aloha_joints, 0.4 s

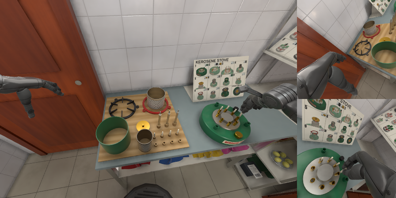R joints 45 70 -45 100 47 -72 56, 492 -457 165, 0 0 -100, 88 -47 0, 0, tips 15 42 125, 24 55 126, 6 52 125, -10 42 60, -21 41 54. L joints -1 67 39 123 83 -96 7, 332 416 313, 1 0 -100, -97 26 -1, 96, tips 15 12 123, 21 -106 124, 4 -106 125, -13 -107 122, -28 -104 102. Torso joints 387. Base. Head 5 45. Camera 71 7 631, 70 6 -71, 9 -100 0
[-0.020, 1.174, 0.675, 2.149, 1.445, -1.674, 0.118, 1.00, 0.015, 0.012, 0.123, 0.021, -0.106, 0.124, 0.004, -0.106, 0.125, -0.013, -0.107, 0.122, -0.028, -0.104, 0.102, 0.790, 1.223, -0.780, 1.752, 0.815, -1.259, 0.970, 0.00, 0.015, 0.042, 0.125, 0.024, 0.055, 0.126, 0.006, 0.052, 0.125, -0.010, 0.042, 0.060, -0.021, 0.041, 0.054, 0.387, 0.000, 0.000, 0.000, 0.087, 0.787]

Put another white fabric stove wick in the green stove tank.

[-0.020, 1.173, 0.676, 2.149, 1.445, -1.674, 0.119, 1.00, 0.015, 0.012, 0.123, 0.021, -0.106, 0.124, 0.004, -0.106, 0.125, -0.013, -0.107, 0.122, -0.028, -0.104, 0.102, 0.762, 1.247, -0.773, 1.776, 0.812, -1.220, 1.000, 0.00, 0.015, 0.047, 0.123, 0.023, 0.052, 0.124, 0.006, 0.051, 0.125, -0.010, 0.042, 0.060, -0.022, 0.041, 0.054, 0.387, 0.000, 0.000, 0.000, 0.087, 0.787]
